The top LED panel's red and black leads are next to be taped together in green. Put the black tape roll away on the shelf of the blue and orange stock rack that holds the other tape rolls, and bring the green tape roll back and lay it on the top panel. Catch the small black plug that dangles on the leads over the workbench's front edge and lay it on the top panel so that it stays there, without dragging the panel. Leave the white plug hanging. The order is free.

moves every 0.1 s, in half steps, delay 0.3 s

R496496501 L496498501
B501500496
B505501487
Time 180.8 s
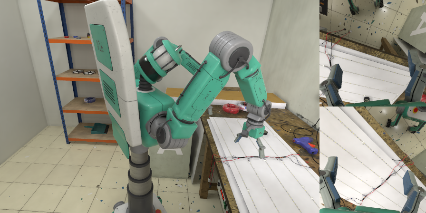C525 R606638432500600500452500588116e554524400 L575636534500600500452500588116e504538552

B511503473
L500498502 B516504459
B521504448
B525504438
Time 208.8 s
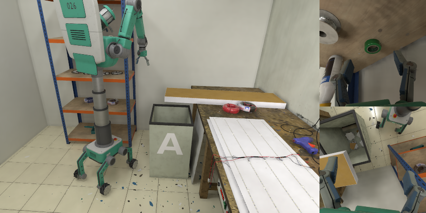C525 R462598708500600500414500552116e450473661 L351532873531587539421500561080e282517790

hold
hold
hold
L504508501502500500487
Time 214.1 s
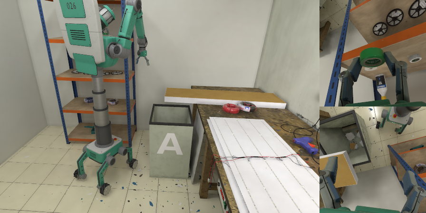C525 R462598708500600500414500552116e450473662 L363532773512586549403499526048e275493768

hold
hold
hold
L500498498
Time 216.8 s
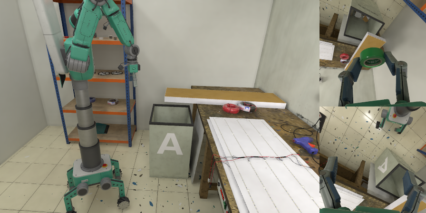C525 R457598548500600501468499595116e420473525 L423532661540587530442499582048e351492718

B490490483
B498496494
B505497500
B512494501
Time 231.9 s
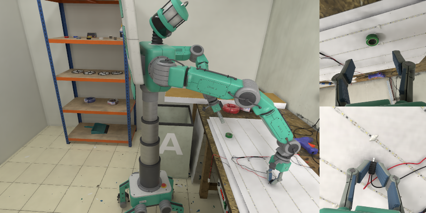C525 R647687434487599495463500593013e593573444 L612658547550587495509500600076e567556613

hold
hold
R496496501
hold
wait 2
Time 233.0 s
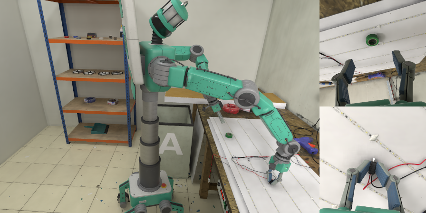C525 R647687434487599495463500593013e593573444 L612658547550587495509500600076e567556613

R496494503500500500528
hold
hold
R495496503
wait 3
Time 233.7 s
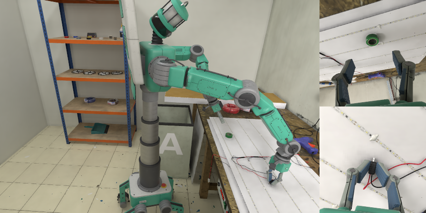C525 R647687434487599495463500593014e593573444 L612658547550587495509500600076e567556613

hold
R496486501
R496474501
R490450502500500500540
R480422504500500500540
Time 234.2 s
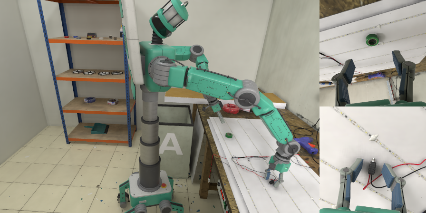C525 R647687434487599495463500593041e593573444 L612658547550587495509500600076e567556613

R468404504500500500540
R456404505500500500540
R454420503498500500540
R464440503498500500540
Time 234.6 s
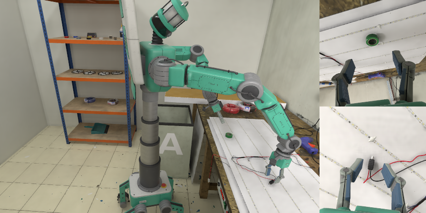C525 R646678434487599495463499593041e594561441 L612658547550587495509500600076e567556613

R478464504500500502535
R490484502
R496494501
hold
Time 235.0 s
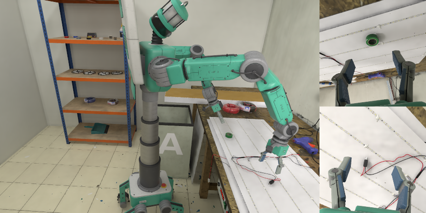C525 R638662435488599495463500593081e591541439 L612657547550587495509500600076e567556613

hold
hold
hold
hold
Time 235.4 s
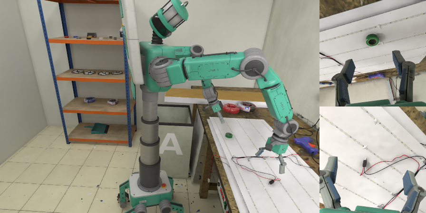C525 R637661435487599495463499593116e591539438 L612658547550587495509500600076e567556613

hold
R496494503
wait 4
R496496503
hold
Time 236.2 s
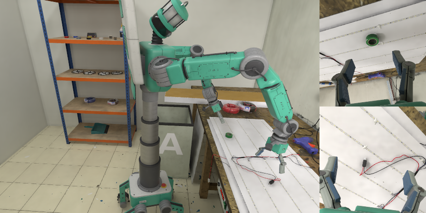C525 R637660435487599495463499593116e591539438 L612658547550587495509500600076e567556613

hold
hold
hold
hold
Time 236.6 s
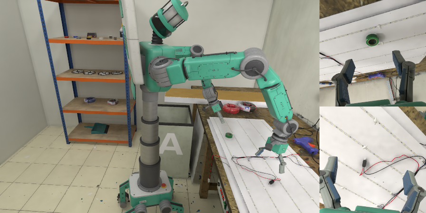C525 R637661435487599495463499593116e591539438 L612658547550587495509500600076e567556613

hold
hold
hold
hold
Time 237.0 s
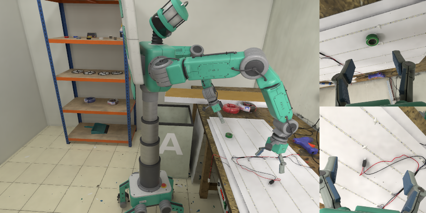C525 R637661435487599495463499593116e591539438 L612658547550587495509500600076e567556613

done
